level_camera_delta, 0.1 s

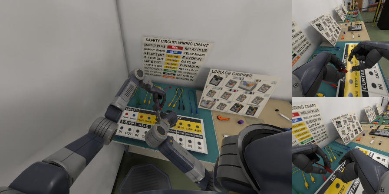R 112 545 316, -17 70 70, 97 0 23, 12, tips 15 28 124, 15 66 125, 7 43 74, -10 39 65, -21 38 58. L 86 540 362, 11 90 -42, -96 -2 -29, 3, tips 15 -36 125, 25 -54 126, 7 -53 126, -10 -43 56, -22 -42 51. Base. Head -11 52. Camera 707, 0 78 62, 100 0 0

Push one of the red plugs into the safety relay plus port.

R507499506485505499499t500500500i500500500m500500500r500501501l500501500 L471497498515493506497t502482493i497510496m499509496r500500500l501500500 B500500500 E500500
